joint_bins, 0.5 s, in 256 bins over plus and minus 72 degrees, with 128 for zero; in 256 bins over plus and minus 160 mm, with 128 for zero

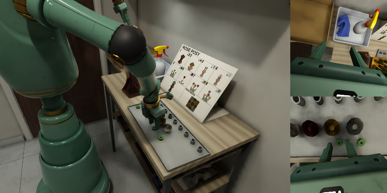R joints 70 61 -120 96 68 -42 63, 370 -382 836, 16 1 -99, 5 -100 0, 38. L joints 84 48 -75 94 101 -98 68, 566 261 1162, 38 -4 -93, -12 -99 0, 70. Torso joints 459. Base. Camera -7 -906 1393, 45 72 -53, 85 -52 1

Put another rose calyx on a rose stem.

125 125 128 123 127 131 127 88 128 128 128 128 128 128 128 163 128 128 128 128
